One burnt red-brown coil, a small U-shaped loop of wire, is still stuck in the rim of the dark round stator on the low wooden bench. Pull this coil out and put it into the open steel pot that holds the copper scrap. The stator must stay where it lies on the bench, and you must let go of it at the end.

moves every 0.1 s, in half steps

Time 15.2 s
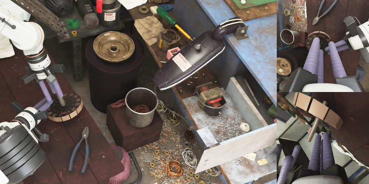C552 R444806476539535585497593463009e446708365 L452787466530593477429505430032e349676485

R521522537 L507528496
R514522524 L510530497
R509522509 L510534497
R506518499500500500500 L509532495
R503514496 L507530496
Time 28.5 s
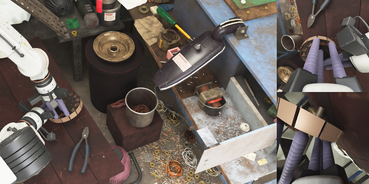C552 R447813481539531586500594466008e449717370 L457810463534592483422518440032e367681483

L500502500500500500468
hold
hold
hold
hold
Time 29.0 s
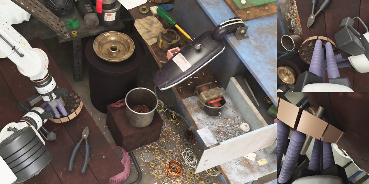C552 R447813482539531587500594466008e449717370 L456810463534592483422518440015e366681483

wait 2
L501500502
R505534493 L501498502
R505534493493502508500 L501498502502504499500
L501498502504508498500
L501496502505510497500
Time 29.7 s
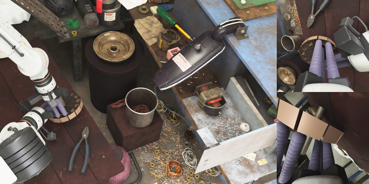C552 R447813482539531587500594466008e449717370 L456810463534592483421518441014e366681484

R504534491 L501496502505510497500
L501494502
L500496500
L498496501
R504534489
